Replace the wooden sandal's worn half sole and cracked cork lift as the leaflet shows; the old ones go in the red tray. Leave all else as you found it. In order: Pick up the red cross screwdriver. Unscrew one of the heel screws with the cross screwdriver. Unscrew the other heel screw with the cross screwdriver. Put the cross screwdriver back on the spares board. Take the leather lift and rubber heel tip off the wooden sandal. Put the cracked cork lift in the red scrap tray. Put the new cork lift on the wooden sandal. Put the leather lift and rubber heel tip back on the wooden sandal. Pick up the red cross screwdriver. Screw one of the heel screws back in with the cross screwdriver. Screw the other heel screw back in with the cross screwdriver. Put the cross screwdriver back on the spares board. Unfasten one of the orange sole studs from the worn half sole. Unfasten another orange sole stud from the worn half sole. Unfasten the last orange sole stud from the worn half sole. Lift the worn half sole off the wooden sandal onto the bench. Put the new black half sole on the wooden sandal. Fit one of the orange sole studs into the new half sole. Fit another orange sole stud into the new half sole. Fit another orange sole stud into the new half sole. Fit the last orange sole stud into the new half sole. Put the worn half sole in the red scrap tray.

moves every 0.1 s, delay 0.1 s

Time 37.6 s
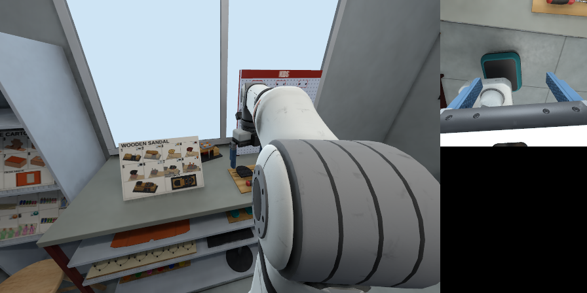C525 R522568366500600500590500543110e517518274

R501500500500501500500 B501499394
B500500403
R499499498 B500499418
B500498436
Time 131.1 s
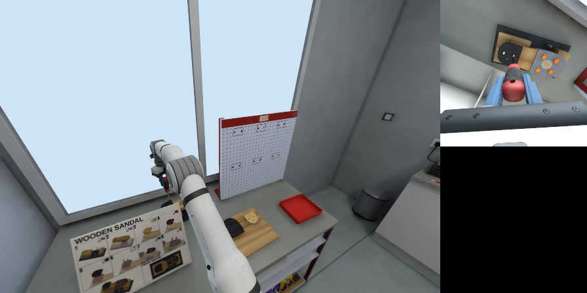C525 R419636420500600499562500579031e470563344

R500499500500565501500
R500499500500565500500
R500499500500564500500
R500499500500564500500
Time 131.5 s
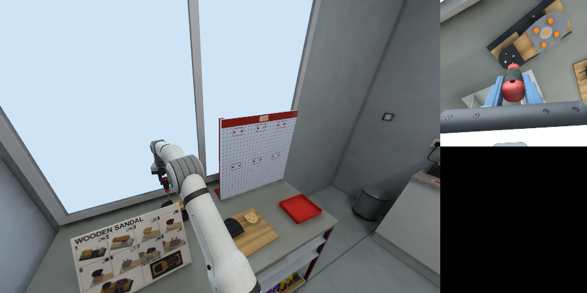C525 R419636420500600500600500501031e470562344

R500499500500564501500
R500499500500564501500
R500500500500559501500
R500500500500551500500
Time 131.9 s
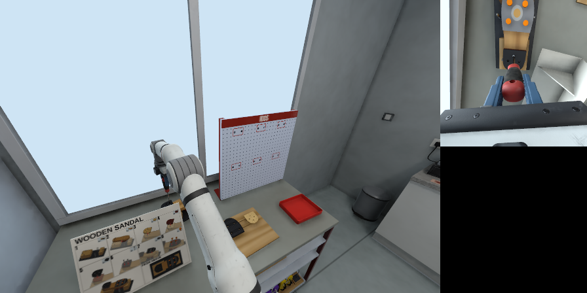C525 R419636420499600500564501423031e471562343

R500502500500532500500
R500505499
R500506499500502500500
R500504499
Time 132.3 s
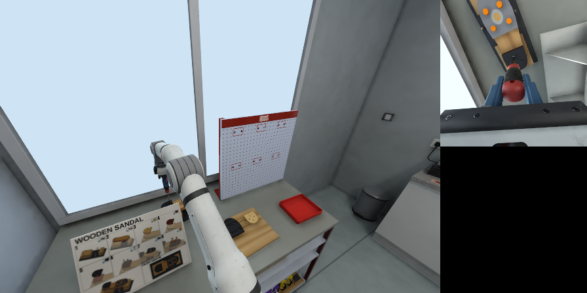C525 R419638420499600501531501405031e470562343

R500502500
R501502500500500500500
hold
hold
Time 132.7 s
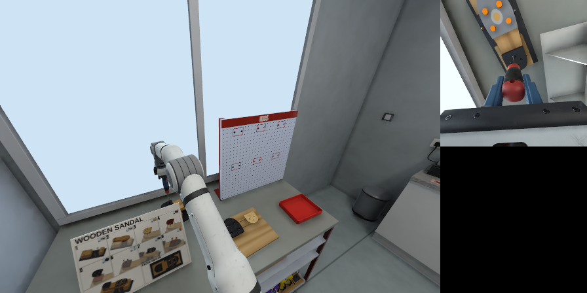C525 R419638420499600501531501405031e470562344

R500502500
R500502500500489500500
R500502500500469500500
R500502500500451500500
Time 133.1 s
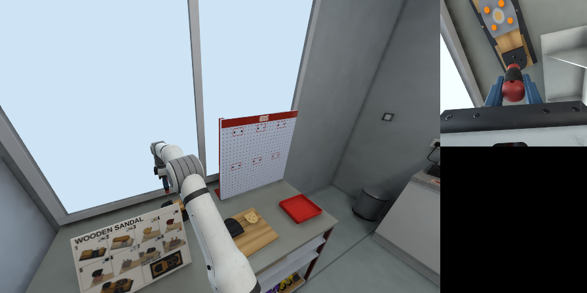C525 R419638420499600501540501408031e470562344

R500502500500440499500
R500502500500436499500
R500502500500435500500
R501502500500435500500
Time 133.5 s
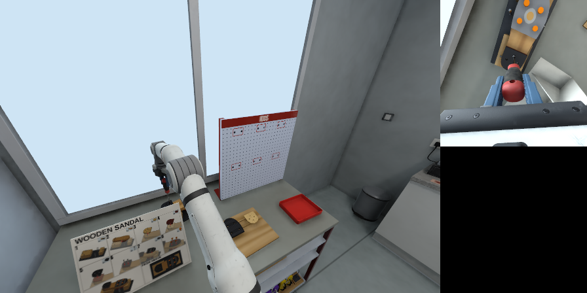C525 R419638420499600500594501466031e470562344

R500502500500435500500
R500502500501434499500
R500502500501434499500
R500502500500435500500
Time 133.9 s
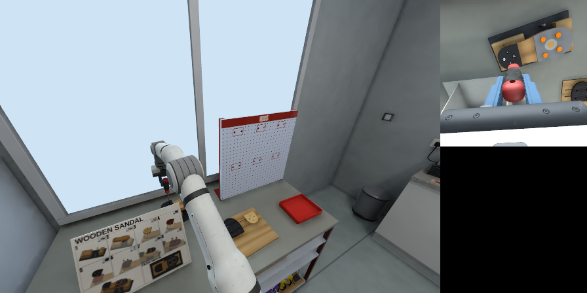C525 R419638420500600499585501553031e470563344

R501502500500435500500
R500502500500435500500
R500502500501434500500
R500502500500434499500
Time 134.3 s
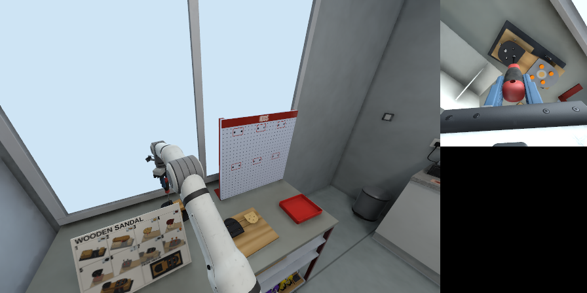C525 R419638420500600499512501599031e470563344

R500502500500435499500
R500502500500435500500
R501502500500435500500
R501502500500435500500
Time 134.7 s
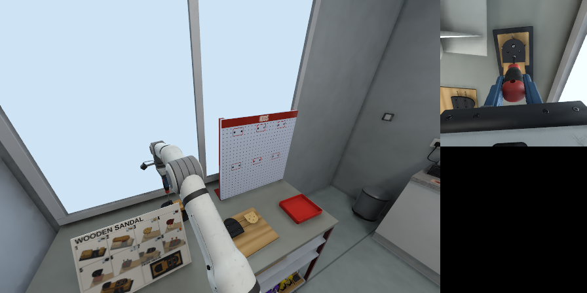C525 R419638420501600500430501571031e470563344

R500502500500435500500
R500502500501436500500
R500502500500440500500
R500500500500456500500
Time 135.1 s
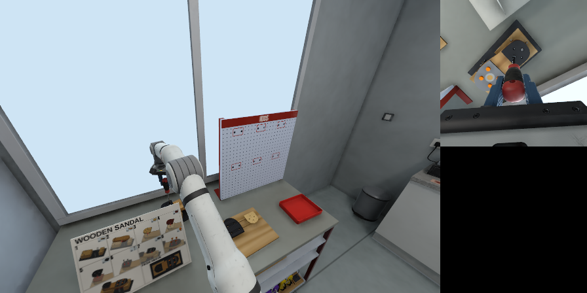C525 R419638420500600501400500491031e470563344

R500495500500480500500
R500493500500507500500
R500493500500531500500
R501497500500548500500
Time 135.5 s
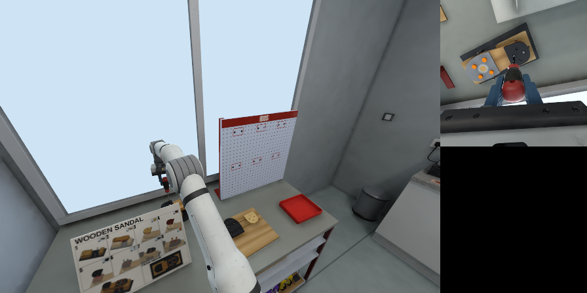C525 R419636420500600501403501475031e470562343

R500500500500558500500
R501500499500562500500
R500499499500564500500
R500499500500564500500
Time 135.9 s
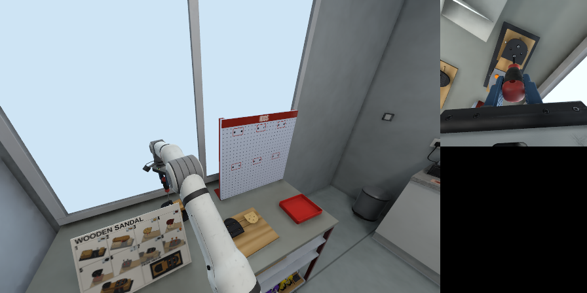C525 R419636420501600500415501552031e470562343

R500499500500564500500
R500500500499564500500
R500500499499565500500
R500500500500565500500
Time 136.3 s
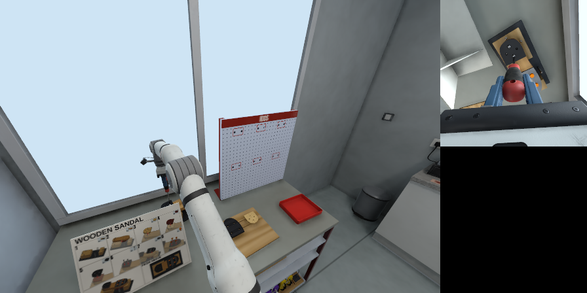C525 R419636420501600499487501599031e470563344

R500499500500564500500
R500499499500564501500
R500500499500565501500
R500499500500565500500
